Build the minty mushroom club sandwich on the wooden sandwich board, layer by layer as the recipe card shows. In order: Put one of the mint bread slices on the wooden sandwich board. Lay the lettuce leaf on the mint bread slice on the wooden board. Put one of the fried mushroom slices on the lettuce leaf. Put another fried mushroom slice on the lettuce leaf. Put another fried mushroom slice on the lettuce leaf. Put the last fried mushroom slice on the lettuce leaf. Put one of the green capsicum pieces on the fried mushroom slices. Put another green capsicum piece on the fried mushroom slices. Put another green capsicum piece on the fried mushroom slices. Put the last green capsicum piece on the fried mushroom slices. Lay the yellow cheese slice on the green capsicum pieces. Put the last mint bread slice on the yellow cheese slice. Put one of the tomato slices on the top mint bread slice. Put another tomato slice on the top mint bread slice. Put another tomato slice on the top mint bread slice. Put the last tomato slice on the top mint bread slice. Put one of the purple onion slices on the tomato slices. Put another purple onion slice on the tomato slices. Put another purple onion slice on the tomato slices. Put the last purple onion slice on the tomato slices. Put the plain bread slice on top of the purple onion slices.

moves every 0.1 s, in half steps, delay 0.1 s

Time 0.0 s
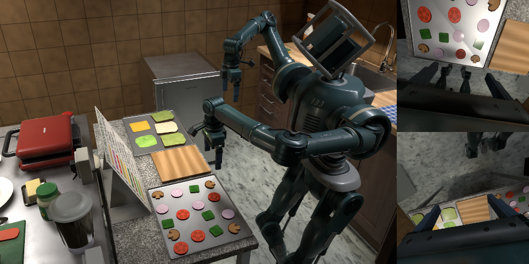C531 R533653586500600500529500404110e575590647 L510679506500600500472500596110e559629449

hold
B500499500
B502496500
B503493499
B505489499
B507485499
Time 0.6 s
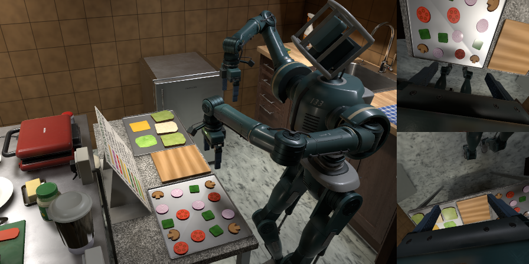C531 R532653587500600500529500404110e574590648 L509679507500600500472500596110e558629451

B509481499
B510478498
B511476498
B512473498
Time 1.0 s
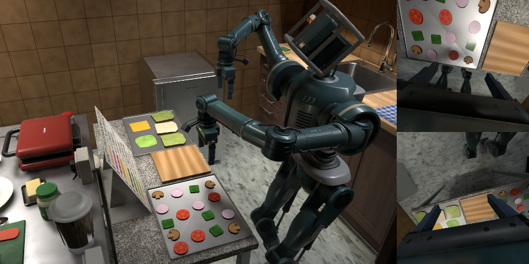C531 R526653593500600500529500404110e569590655 L504679514500600500473500596110e552629457

B513470497
B514467497
B515465497
B516463497
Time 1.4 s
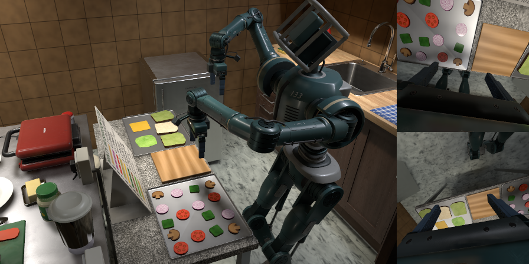C531 R518653604500600500528500404110e562590665 L495679525500600500473500596110e543629468

B517462497
B518461497
B518461497
B518460496
